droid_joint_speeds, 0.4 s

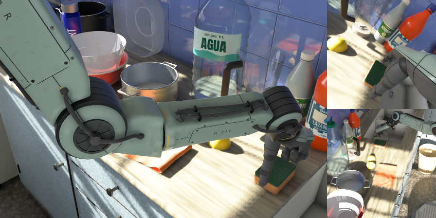R joints 26 15 72 21 -55 -35, 636 -185 47, 0 0 -100, 100 5 0, 79, tips 19 -11 148, 19 122 149, 8 53 90, -13 49 80. Torso joints 831. Camera -19 -455 643, 58 59 -55, 71 -70 0

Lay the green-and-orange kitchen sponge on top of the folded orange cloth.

[0.00, 0.03, -0.18, 0.04, 0.14, -0.07, 0.31, 0.000, 0.000, 0.000, 0.000, 0.000, 0.000, 0.000, 0.000, 0.000, 0.000, 0.000, 0.000, 0.000]
